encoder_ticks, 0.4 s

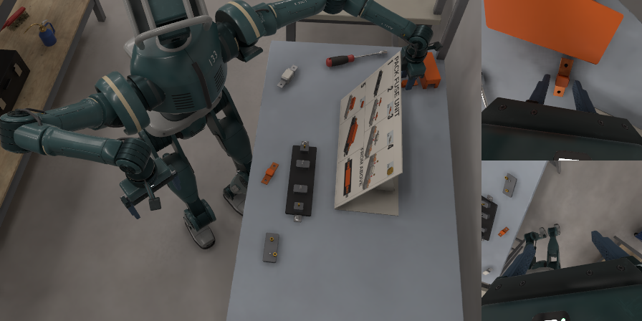R joints -17 129 39 106 -50 93 -143, 373 -297 333, 0 0 -100, 0 -100 0, 110. L joints 76 81 -92 59 -84 76 -142, 377 662 23, 0 0 -100, 87 -49 0, 45. Torso joints 405. Base. Camera 967 -383 1392, -44 25 -86, 61 79 -8
1855,3512,2489,3258,1480,3111,415,110,2916,2969,1004,2718,1095,2913,433,45,405,0,0,2048

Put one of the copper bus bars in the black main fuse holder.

1854,3512,2489,3258,1480,3111,415,110,2903,2961,1000,2708,1102,2898,428,45,405,0,0,2048
